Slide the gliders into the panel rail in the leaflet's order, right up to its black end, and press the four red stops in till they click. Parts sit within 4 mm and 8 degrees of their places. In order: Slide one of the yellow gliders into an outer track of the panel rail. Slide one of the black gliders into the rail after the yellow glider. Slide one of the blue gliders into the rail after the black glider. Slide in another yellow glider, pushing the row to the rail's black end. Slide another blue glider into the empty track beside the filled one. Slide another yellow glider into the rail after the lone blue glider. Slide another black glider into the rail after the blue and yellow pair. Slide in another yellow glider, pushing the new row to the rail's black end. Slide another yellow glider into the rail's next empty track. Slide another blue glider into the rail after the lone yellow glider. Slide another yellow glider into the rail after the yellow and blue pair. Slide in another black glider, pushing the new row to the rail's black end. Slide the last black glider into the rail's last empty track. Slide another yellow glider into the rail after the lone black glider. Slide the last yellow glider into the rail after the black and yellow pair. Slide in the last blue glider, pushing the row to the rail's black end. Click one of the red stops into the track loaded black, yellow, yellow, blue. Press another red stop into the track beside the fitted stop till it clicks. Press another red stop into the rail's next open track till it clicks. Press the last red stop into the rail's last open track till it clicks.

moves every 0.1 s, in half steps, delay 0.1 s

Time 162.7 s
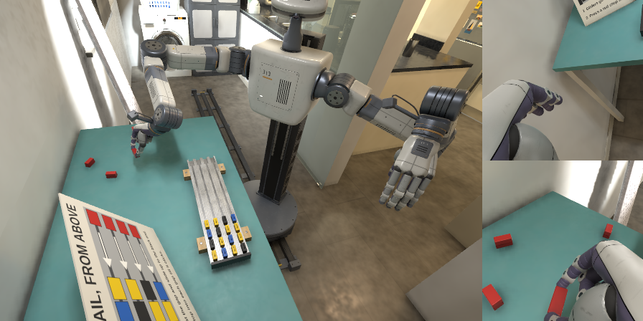C541 R416644424461588473442500581016t515524624i516567625m507544564r490541557l479541552e423579489 L602604354501600499554500584096t515512623i521394624m504394625r487393622l472396602e667608411

R634498515501518498500t503520494m500501499r500501499l500501499e555436419
R634498515503518499500e561450418
R634500515503518499500e565460418
R634502515501518498500e568474422
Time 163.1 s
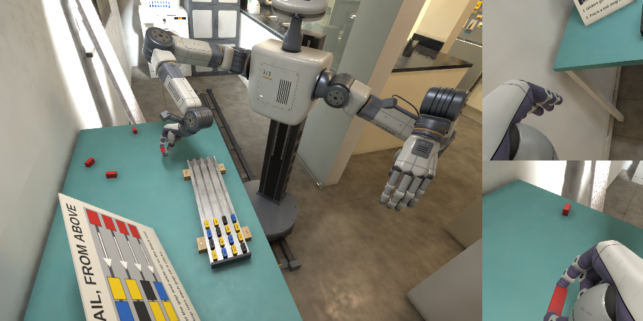C541 R442644427458588477452500588017t516524624i516568625m507545563r490542556l478542551e433567474 L602604354501600499554500584096t515512623i521394624m504394625r487393622l472396602e667608411

R633502514501518498500e575470424
R630504515501518498500e575484429
R616508514501516498500e567498438
R599518515501514498500
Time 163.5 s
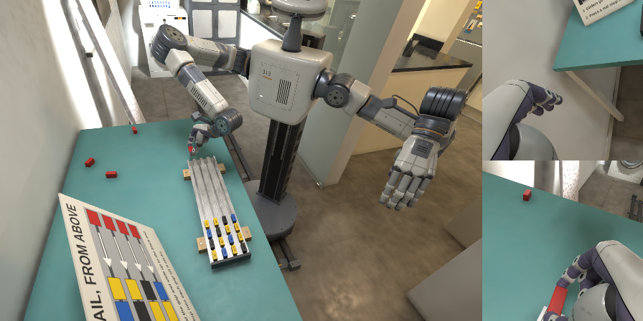C541 R467644431456588483462499593017t516525624i516568625m507545563r490543556l478542551e448561459 L602604354501600499554500584096t515512623i521394624m504394625r487393622l472396602e667608411

R569526510501510498500
R545532507
R522528502498504499500
R511522502
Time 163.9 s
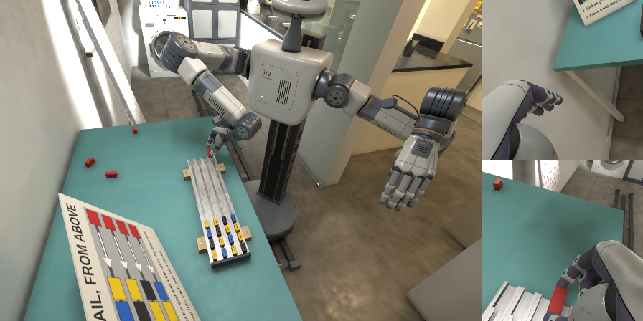C541 R482648433455588486469499595017t516525624i516568625m507545563r490543556l478542551e456565451 L602604354501600499554500584096t515512623i521394624m504394625r487393622l472396602e667608411

R503512499
hold
hold
hold
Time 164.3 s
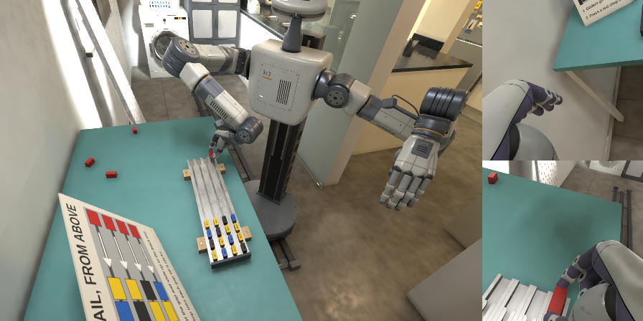C541 R483651433455588486470500595017t516525624i516568625m507545563r490543556l478542551e457567449 L602604354501600499554500584096t515512623i521394624m504394625r487393622l472396602e667608411

R502504501
R503508499
R503512499
R503514499
R502514501
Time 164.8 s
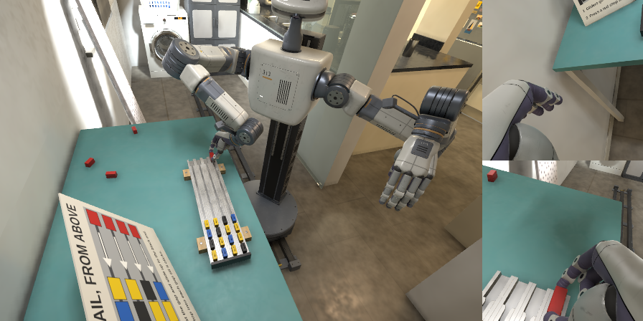C541 R484653433455588486470500595017t516525624i516568625m507545563r490543556l478542551e457568449 L602604354501600499554500584096t515512623i521394624m504394625r487393622l472396602e667608411

R502514501
R500512500
R500512500
R498508499
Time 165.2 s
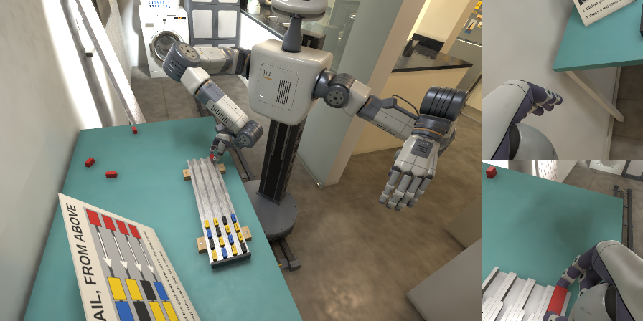C541 R484655433455588486470499595017t516525624i516568625m507545563r490543556l478542551e458570448 L602604354501600499554500584096t515512623i521394624m504394625r487393622l472396602e667608411

R500508500
hold
R500508500
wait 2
R498504499
Rt500514496i500485496
Rt500505499i500495499
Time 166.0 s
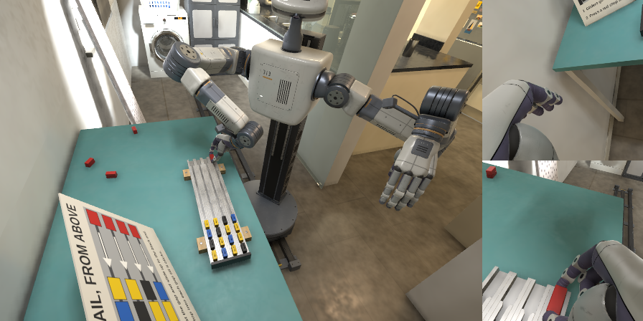C541 R484655433455588486469499595017t517525624i516568625m507545563r490543556l478542551e458570448 L602605354501600499554500584096t515512623i521394624m504394625r487393622l472396602e667608411

R500504500t500499500i500501500
Rt500497500i501503500
Rt501495500i501505500
Rt499492500i500509500m500499505r500500503l500498504
Rt498491501i499507500m500499506r500499504l500499503
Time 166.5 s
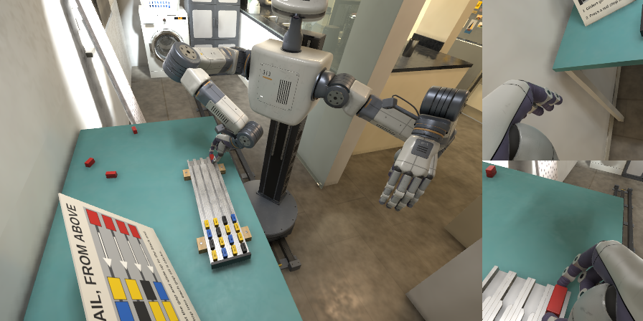C541 R484656433455588486469500595021t517522624i517571625m507545563r490543556l478542551e458571448 L602605354501600499554500584096t515512623i521394624m504394625r487393622l472396602e667608411

Rt497491501m500500506r500498507l501498505
Ri499501500m500500506l500500503
R499498497t498495500m500499505r500501503l500500503
R499492497r500500502l500500502
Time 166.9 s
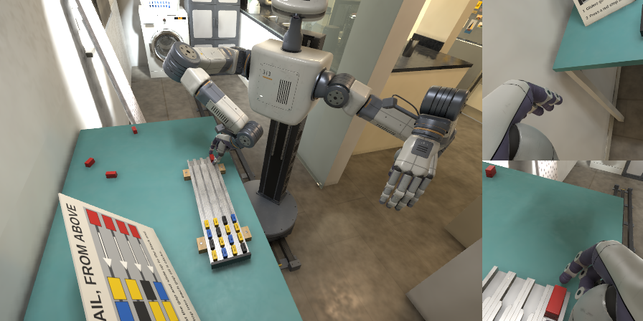C541 R484655433455588486469500595032t515514624i516578625m507544570r490541563l478540556e457570448 L602604354501600499554500584096t515512623i521394624m504394625r487393622l472396602e667608411

R498484499t499499500m500500502r500500502
R497478501t500503500l501500501
R487470501500496500500t501504500r500499501l501500501
R469464500500488500500
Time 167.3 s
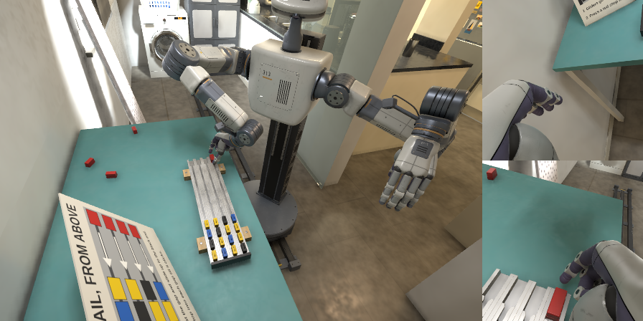C541 R484653433455588486470500595034t514512624i515578625m507544574r490541565l478540558e457569449 L602604354501600499554500584096t515512623i521394624m504394625r487393622l472396602e667608411

R436466493500472500500l500499501
R408474489500460500500t500501500
R381486487500450500500
R367492486500444500500e432466587
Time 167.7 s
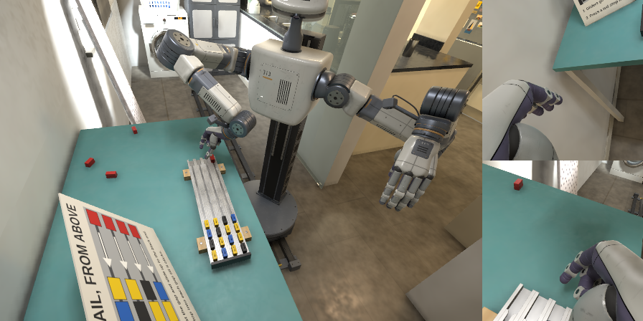C541 R473647432458588479455500589031t515515624i515578625m507544574r490540566l478539559e450563456 L602605354501600499554500584096t515512623i521394624m504394625r487393622l472396602e667608411

R359496485502440501500e431468599
R356498481499438502500e424488615
R356500481499438502500e406534639
R359502480500438500500e404570657
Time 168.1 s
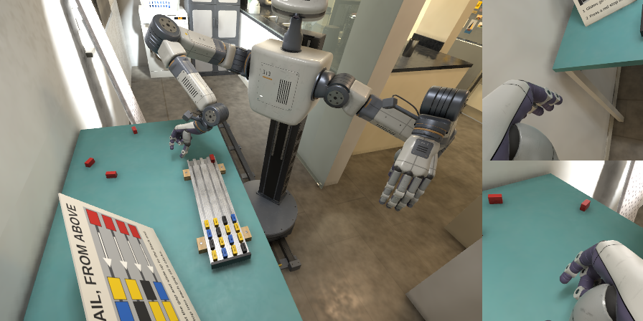C541 R447646428469589465424500565031t515515624i515578625m507544574r490540566l478539559e436557475 L602604354500600499554500584096t515512623i521394624m504394625r487393622l472396602e667608411

R358504482500440500500e417584670
R358504482499440502500e444580661
R358502482498440503500e467574644
R361500481498440503500
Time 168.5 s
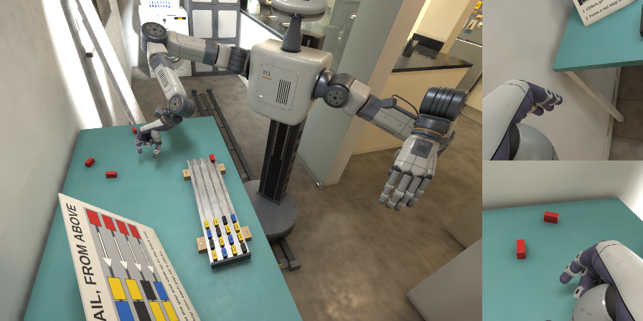C541 R420646424487589456405500530031t515515624i515578625m507544574r490540566l478539559e421571505 L602604354501600499554500584096t515512623i521394624m504394625r487393622l472396602e667608411

R374502483497446501500
R396502485497454501500e499528551
R426502487497468501500
R450502493499480502500
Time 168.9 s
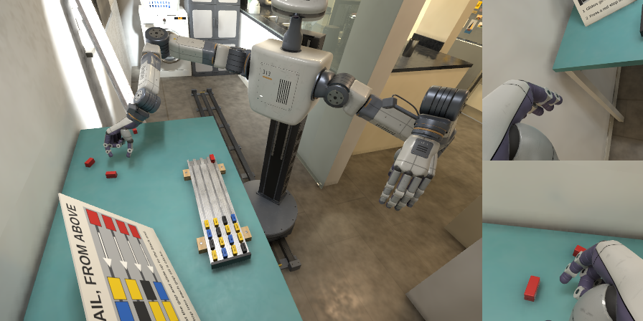C541 R397647420503589454400500494031t515515624i515578625m507544574r490540566l478539559e419579523 L602604354501600499554500584096t515512623i521394624m504394625r487393622l472396602e667608411

R477498495497490501500
R491500499
hold
R498500499500500500500
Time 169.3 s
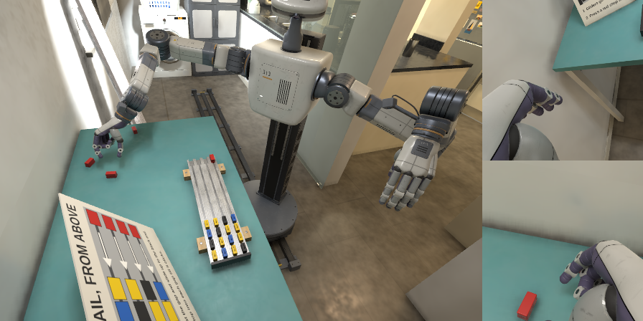C541 R390647419507588454401499485031t515515624i515578625m507544574r490540566l478539559e419580525 L602604354501600499554500584096t515512623i521394624m504394625r487393622l472396602e667608411

hold
hold
hold
R504516482
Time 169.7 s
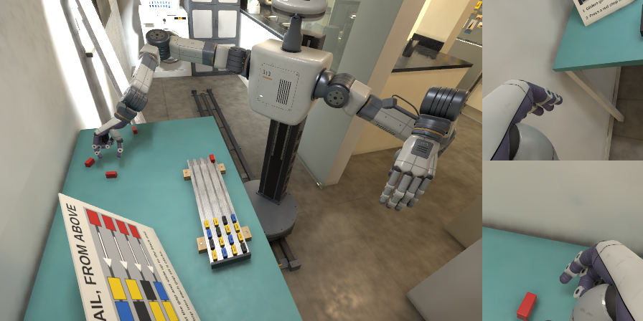C541 R390647419507588454401499485031t515515624i515578625m507544574r490540566l478539559e419580524 L602604354501600499554500584096t515512623i521394624m504394625r487393622l472396602e667608411

R507532462
R509548447
R507552450
R507546466
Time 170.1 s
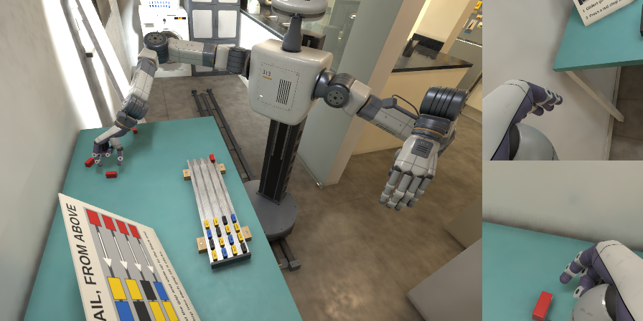C541 R391653412507588454401500484031t515515624i515578625m507544574r490540566l478539559e418582517 L602604354501600499554500584096t515512623i521394624m504394625r487393622l472396602e667608411

R505532484t500506500i500494500
R502516497t500512500i500488500
Rt500511500i500488500
R498502499t500511500i500490500
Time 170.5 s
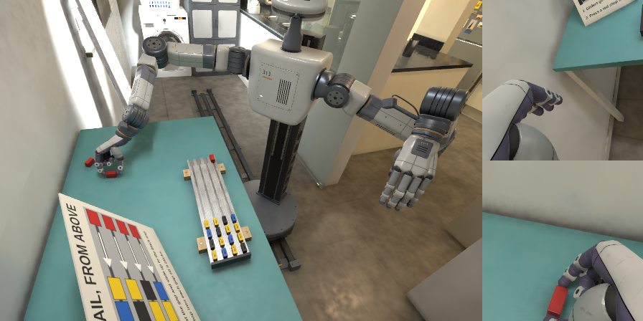C541 R392659409507588453401500485019t515523624i515570625m507544574r490540566l478539559e418585511 L602604354501600499554500584096t515512623i521394624m504394625r487393622l472396602e667608411

Rt500503499i500496499
Rt501510497i502489497m500500497r500501498l501501498
Rt502518494i503482494r500500497
Rm500500497r500500497l501500497
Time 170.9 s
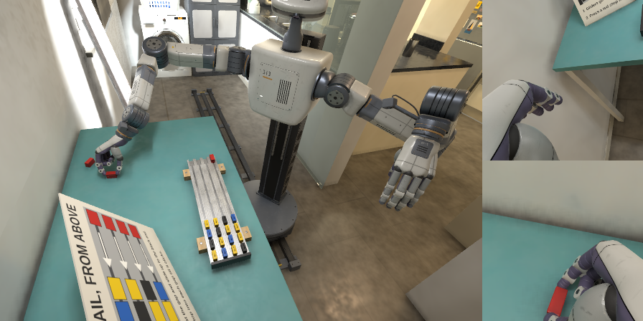C541 R392659409507588453401499485017t515524624i516568625m507544573r490540565l479540558e418585511 L602604354501600499554500584096t515512623i521394624m504394625r487393622l472396602e667608411

R500498500t501521495i502480494m500500497r500500497l500500498
R502484501m500500497r500500497l500500498
R503468502500502500500m500500497r500500497l500500498
R511448505500506500500m500500497r500500497l501501498
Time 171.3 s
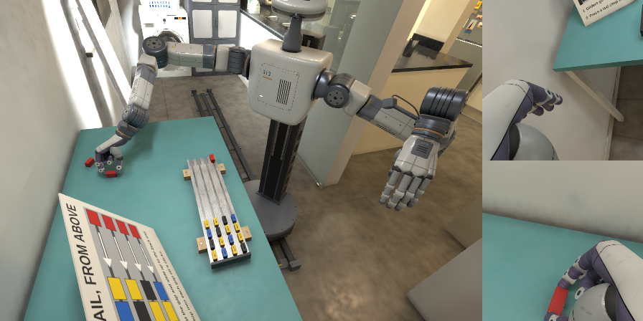C541 R392657409507588454401499485016t515525624i515568625m507544569r490540561l479540555e418584511 L602605354501600499554500584096t515512623i521394624m504394625r487393622l472396602e667608411

R527436505500514500500
R557438514500526500500t502520494m500500497r500501497l500501498e503472499
R586454521500540500500e504472482
R612476525500550500500m500500497l500500498e506478457
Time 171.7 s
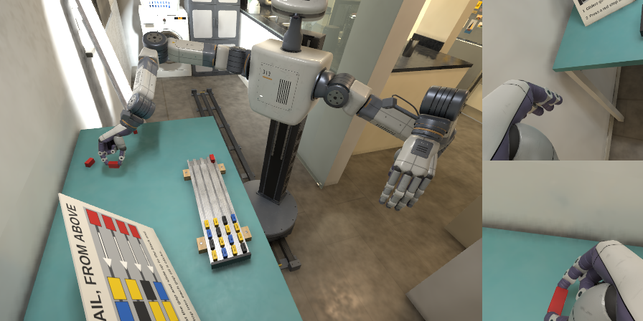C541 R399646411501588453400500497016t515525624i515568625m507544565r490541558l479541553e419580513 L602604354501600499554500584096t515512623i521394624m504394625r487393622l472396602e667608411

R625492526500558500500e509484428
R631502528503560499500m500501499r499501499l500501499
R633504529503562499500
R628502528503560499500e531500385
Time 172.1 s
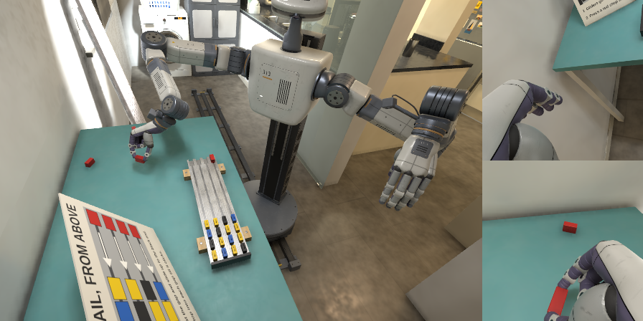C541 R422644416483588456406500534016t515525624i515568625m507544563r490541556l478542551e420577501 L602604354501600499554500584096t515512623i521394624m504394625r487393622l472396602e667608411

R628500528501560498500r500502499e552474375
R630500529500560500500e569448371
R633498529502562501500e591430368
R631498528503562499500e603432380
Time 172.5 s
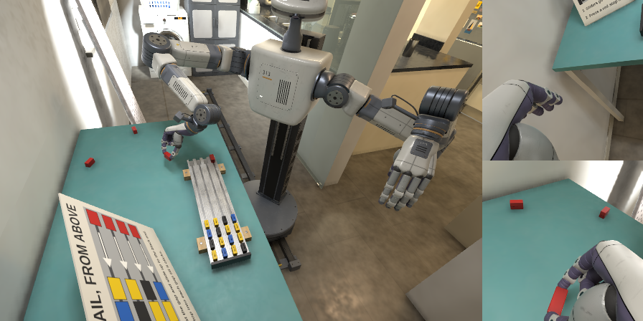C541 R446644423468588465427500568016t515525624i515568625m507545563r490543556l478542551e429572479 L602604354501600499554500584096t515512623i521394624m504394625r487393622l472396602e667608411

R630502527503562499500e603448395
R613510526501554498500e579484422
R596518524501546498500
R567528518501534498500
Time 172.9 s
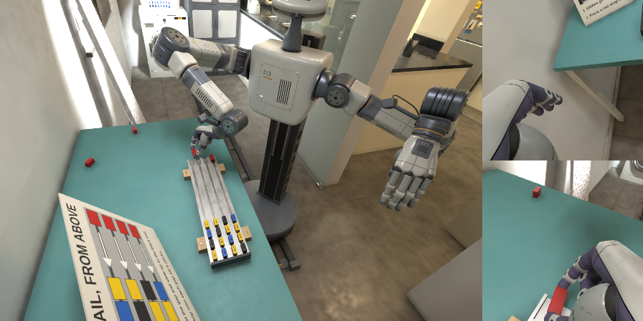C541 R469644428457588480457499590016t515525624i515568625m507545563r490543556l478542551e448563458 L602605354501600499554500584096t515512623i521394624m504394625r487393622l472396602e667608411

R542532512501522498500
R522532507501512498500
R508524503
hold
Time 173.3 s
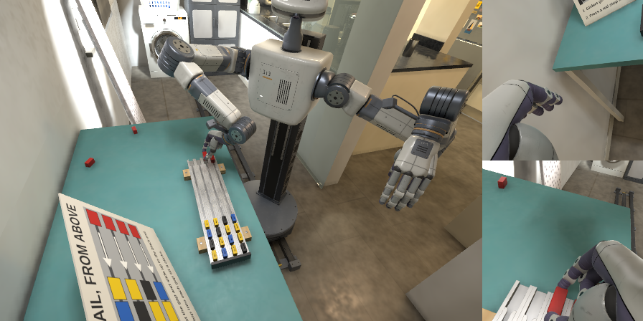C541 R477651431455588487470499595016t515525624i515568625m507545563r490543556l478542551e453569452 L602604354501600499554500584096t515512623i521394624m504394625r487393622l472396602e667608411

R500504500
hold
hold
R499504502498498499500
R498510503498496499500
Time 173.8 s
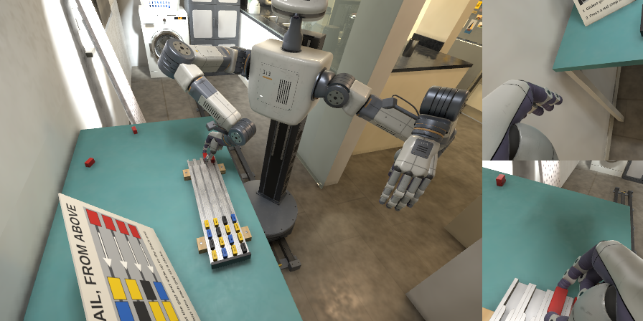C541 R477651431455588487470499595016t515525624i515568625m507545563r490543556l478542551e453569452 L602604354501600499554500584096t515512623i521394624m504394625r487393622l472396602e667608411

R498512503
R499512502
R500512500
R500512500
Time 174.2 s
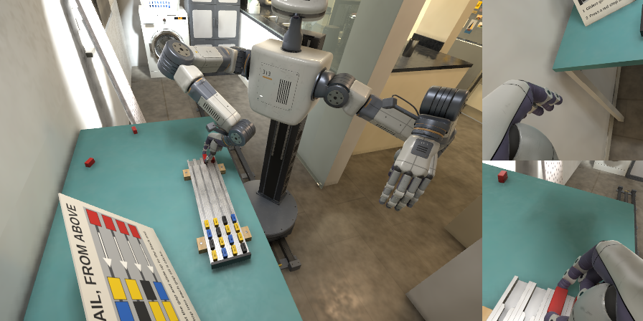C541 R477653431456588485468500595016t515525624i515568625m507545563r490543556l478542551e452570452 L602604354501600499554500584096t515512623i521394624m504394625r487393622l472396602e667608411

R500512500
R500510500
R500510500t500520495
hold
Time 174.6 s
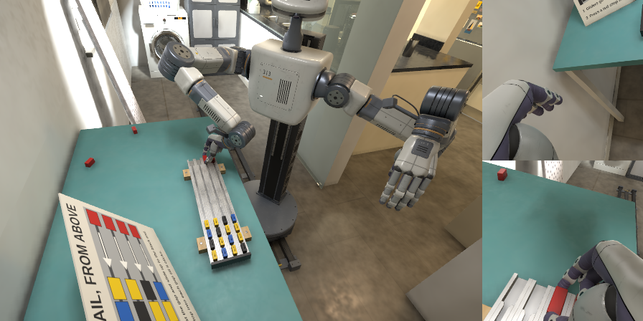C541 R477655431455588485468500595016t515525624i515568625m507545563r490543556l478542551e452572451 L602604354501600499554500584096t515512623i521394624m504394625r487393622l472396602e667608411

R500508500
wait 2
R498506499
R498504499t500515496i503485496
Rt500505499i501495499
Rt500499500i500501500
Rt500497500i499503500
Rt500495500i500505500
Rt500491500i500510500m500499505r500498504l501498503
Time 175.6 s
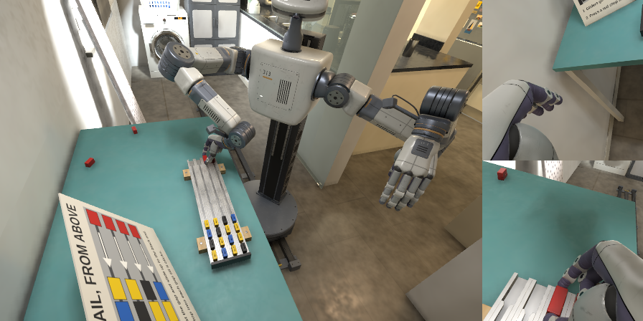C541 R477655431456588485468500595020t515522624i515570625m507545563r490543556l478542551e452572451 L602604354501600499554500584096t515512623i521394624m504394625r487393622l472396602e667608411

Rt500490500i500507500m500498507l500499503
Rt500491500m500499507r500498507l500498505
Rm499500506r500500504
Rr500500502l500500502
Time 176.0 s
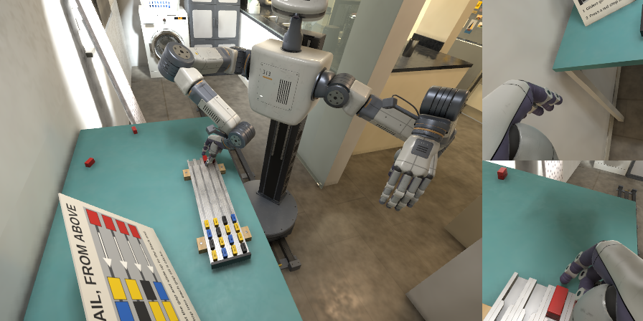C541 R477655431456588485468500595032t515513624i515578625m507543570r490541560l478540555e452572451 L602604354501600499554500584096t515512623i521394624m504394625r487393622l472396602e667608411

R500500500r500500502l501500502
R500496500t499500500m500500501r500499503
R500490500t499501500r500500502l500500502
R500484500t500503500r500500502
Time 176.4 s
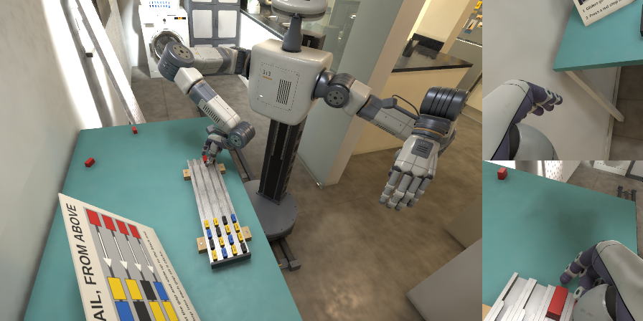C541 R477655431456588485468500595035t515511624i515578625m506543574r490540565l479539558e452572451 L602604354501600499554500584096t515512623i521394624m504394625r487393622l472396602e667608411

R497478501t500504500l500500501
R488470509
R471464520501498498500t500502500
R444468541502496497500
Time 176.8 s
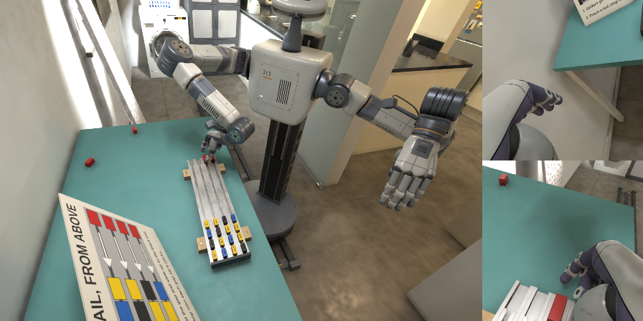C541 R475650432456588485468500595031t515515624i515578625m506543574r490540566l478540559e451569453 L602605354501600499554500584096t515512623i521394624m504394625r487393622l472396602e667608411

R418474555503494495500
R396488572504492493500
R388498578504490490500e420480620
R383500582504490490500
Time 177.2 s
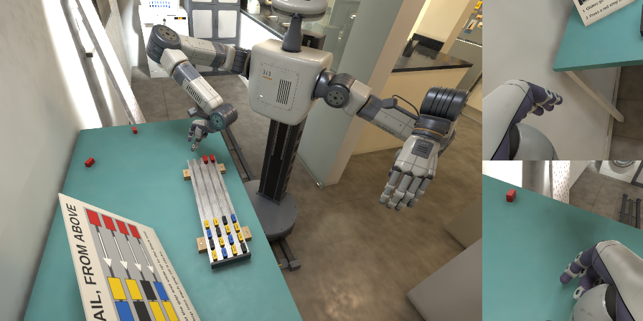C541 R459646443460590485463499593031t515515624i515578625m506543574r490540566l478540559e439564467 L602604354500600499554500584096t515512623i521394624m504394625r487393622l472396602e667608411

R382496580503490492500
R382496580504490493500
R381498581504490493500e459504656
R380500579505490492500e469522660
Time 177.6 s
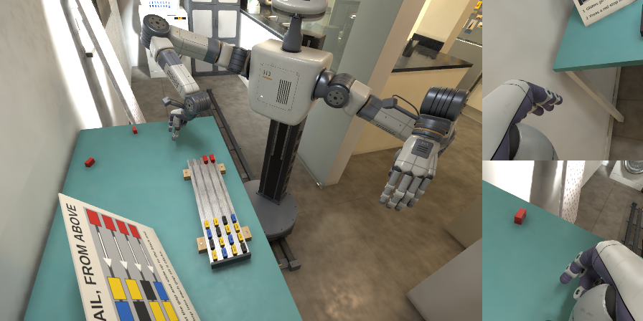C541 R436646459467593484457500590030t515515624i515578625m506543574r490540566l478540559e425562495 L602604354500600499554500584096t515512623i521394624m504394625r487393622l472396602e667608411

R382500575505490492500e476558667
R379500577506492494500e487582671
R376502581506492494500e505594659
R391500573505492496500e517580631
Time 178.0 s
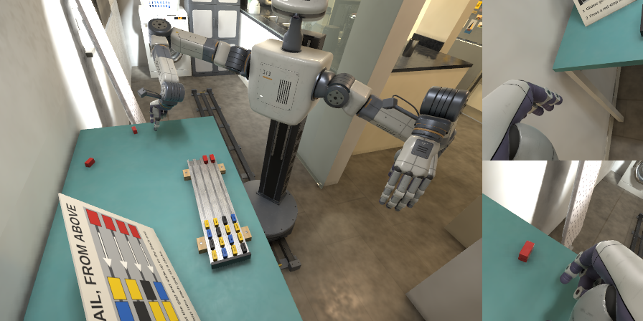C541 R414646474474595485451500587030t515515624i515578625m506543574r490540566l478540559e420571528 L602605354500600499554500584096t515512623i521394624m504394625r487393622l472396602e667608411

R409500563505494496500e521564598
R435500544503496499500
R458500526503498499500
R480500509502498501500
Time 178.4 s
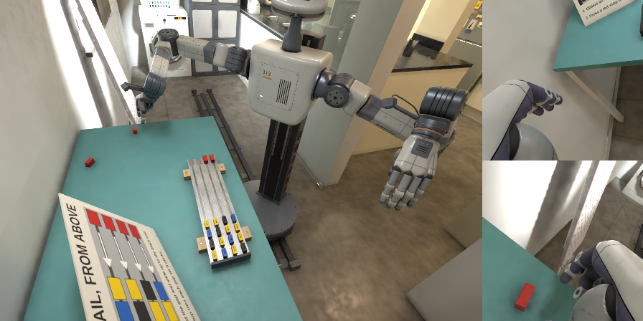C541 R398646485478597486447500585030t515515624i515578625m506543574r490540566l478540559e424584549 L602604354501600499554500584096t515512623i521394624m504394625r487393622l472396602e667608411

hold
hold
R500500500
hold
R493508496
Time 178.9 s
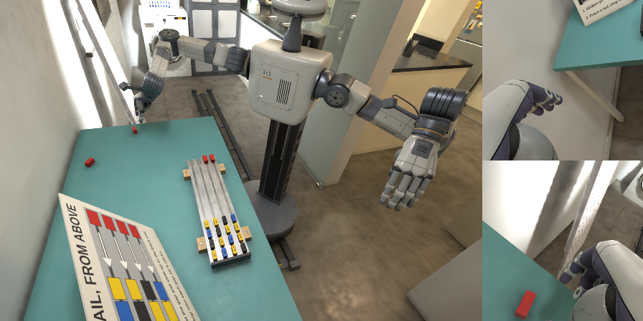C541 R396646486478597487447499585030t515515624i515578625m506543574r490540566l478540559e425585550 L602604354501600499554500584096t515512623i521394624m504394625r487393622l472396602e667608411

R481524488
R472540480
R469552478
R476552482
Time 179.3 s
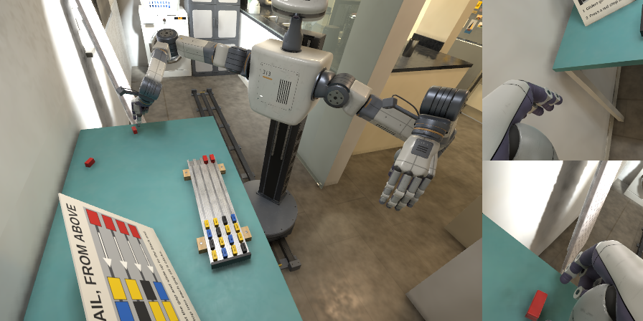C541 R393651483478597487447499585030t515515624i515578625m506543574r490540566l478540559e423584547 L602604354501600499554500584096t515512623i521394624m504394625r487393622l472396602e667608411

R486540492
R495522497t500511500i500488500
R498510499
Rt500511500i500487500
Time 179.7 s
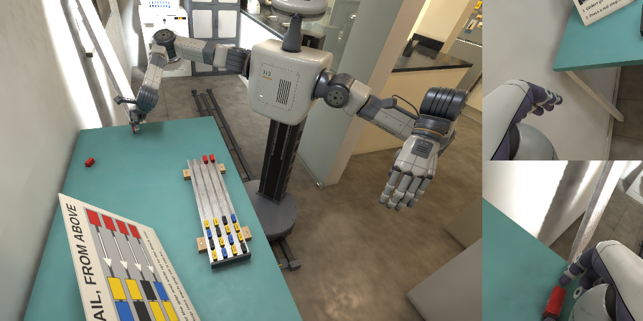C541 R390658481478597487447499585022t515521624i515572626m506543574r490540566l478540559e422584542 L602604354501600499554500584096t515512623i521394624m504394625r487393622l472396602e667608411

R500502500t500503500i500498500
Rt501505499i502492498m500500499r500500499
Rt501513496i502484495m500500497r500500497l501500498
Rt502519494i503479493
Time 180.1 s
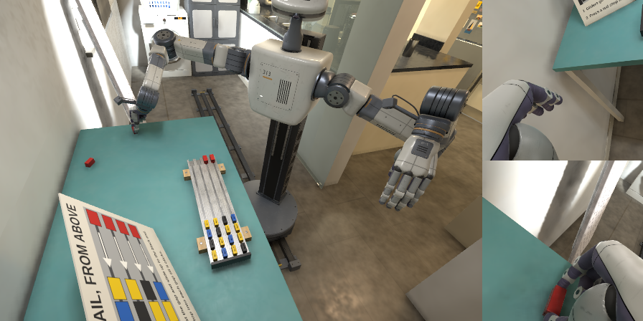C541 R390659481478597487447499585017t515524625i515568626m506543573r490540566l478540559e422585542 L602604354501600499554500584096t515512623i521394624m504394625r487393622l472396602e667608411

Ri503481494m500500497r500500497l501500497
R500490500t501521495i503480494m500500497r500500497
R500474500t501520495m500500497r500500497l500500498
R499452497m500500497r500500497l500500498
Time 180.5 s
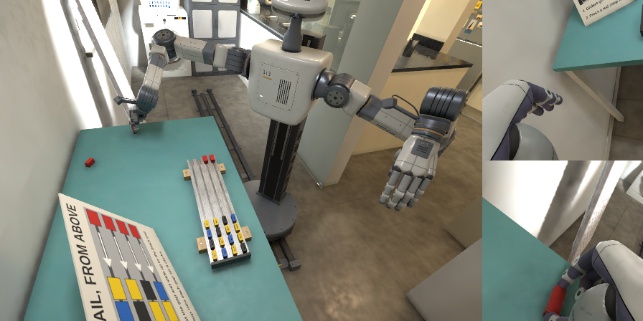C541 R390658481478597487447499585016t515524624i515567625m506543569r490540562l479540556e422585542 L602604354501600499554500584096t515512623i521394624m504394625r487393622l472396602e667608411

R498434499
R498430499m500500497r500501497l500501498
R500442500
R500462500m500500497r500501498l500501498
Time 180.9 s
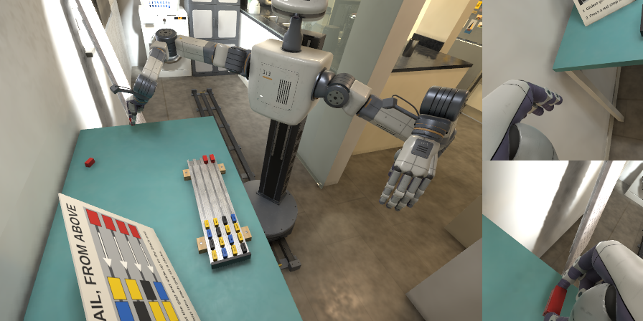C541 R390646481478597487447499585016t515524624i515567625m506543566r490541558l479540553e423584545 L602604354501600499554500584096t515512623i521394624m504394625r487393622l472396602e667608411

R498482499
Rm500501499r499501499l500501498
hold
hold
